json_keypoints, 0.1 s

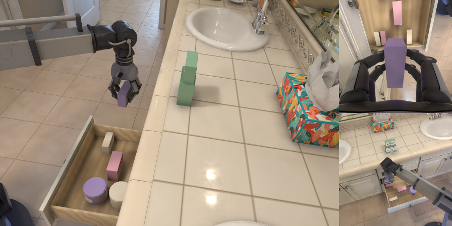R 179 728 337, 0 0 -100, -73 -68 0, 26, tips 18 -21 147, 18 21 147, -18 20 146, -18 -22 146. Camera 822 367 930, -54 51 -67, 61 78 10
{"arm": {"points": [179.4, 728.0, 457.1, 196.2, 743.6, 337.1, 162.3, 712.2, 337.1], "thumb": [18.4, -20.9, 146.6], "index": [18.4, 21.4, 146.6], "middle": [-18.4, 20.2, 146.2], "ring": [-18.4, -22.2, 146.4]}}

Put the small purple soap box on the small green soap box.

{"arm": {"points": [179.4, 728.0, 484.6, 190.8, 738.7, 364.5, 167.7, 717.3, 364.6], "thumb": [18.4, -5.2, 140.7], "index": [18.4, -2.0, 137.1], "middle": [-18.4, -1.1, 137.7], "ring": [-18.4, -0.9, 138.6]}}
